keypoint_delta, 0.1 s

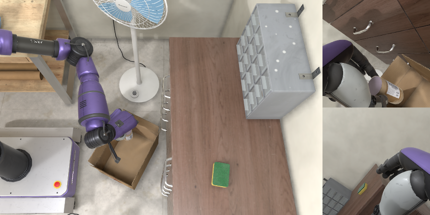R -227 1045 -88, 54 6 84, 84 2 -54, 168, tips 26 -18 216, 37 182 218, 7 183 219, -22 184 213, -49 181 180. L -160 1508 456, -7 99 10, -69 2 -73, 28, tips 25 -47 218, 26 -124 219, 11 -79 109, -18 -75 98, -39 -74 89. Camera 2033, 2 93 37, 100 -2 0

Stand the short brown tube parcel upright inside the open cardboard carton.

R500501500500499500500499500t500500500 L500508501510500511489501489t501487497i501513498m500500500r500500500l501501500
